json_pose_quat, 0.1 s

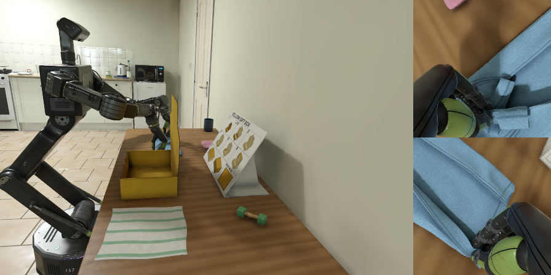R 451 -141 32, -37 0 -93, 93 -1 -37, 0, tips 15 40 124, 21 55 126, 4 54 126, -12 51 122, -29 54 110. L 517 93 42, -37 1 -93, -93 1 37, 0, tips 15 -40 124, 21 -54 127, 4 -54 125, -13 -53 122, -29 -54 110. Base. Camera 458 -1440 511, 20 94 -29, 98 -19 5
{"right": {"position": [0.451, -0.141, 0.032], "rotation": [0.130, -0.699, -0.690, 0.133], "gripper": 0.000, "thumb": [0.015, 0.040, 0.124], "index": [0.021, 0.055, 0.126], "middle": [0.004, 0.054, 0.126], "ring": [-0.012, 0.051, 0.122], "little": [-0.029, 0.054, 0.110]}, "left": {"position": [0.517, 0.093, 0.042], "rotation": [0.129, 0.692, -0.697, -0.135], "gripper": 0.000, "thumb": [0.015, -0.040, 0.124], "index": [0.021, -0.054, 0.127], "middle": [0.004, -0.054, 0.125], "ring": [-0.013, -0.053, 0.122], "little": [-0.029, -0.054, 0.110]}, "base": [0.000, 0.000, 0.000]}

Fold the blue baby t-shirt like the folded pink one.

{"right": {"position": [0.455, -0.140, 0.029], "rotation": [0.056, -0.709, -0.700, 0.057], "gripper": 0.030, "thumb": [0.015, 0.023, 0.124], "index": [0.021, 0.071, 0.125], "middle": [0.004, 0.068, 0.125], "ring": [-0.012, 0.067, 0.122], "little": [-0.028, 0.070, 0.109]}, "left": {"position": [0.522, 0.092, 0.041], "rotation": [0.052, 0.699, -0.711, -0.055], "gripper": 0.029, "thumb": [0.015, -0.023, 0.124], "index": [0.021, -0.070, 0.126], "middle": [0.004, -0.067, 0.126], "ring": [-0.012, -0.066, 0.122], "little": [-0.028, -0.071, 0.110]}}
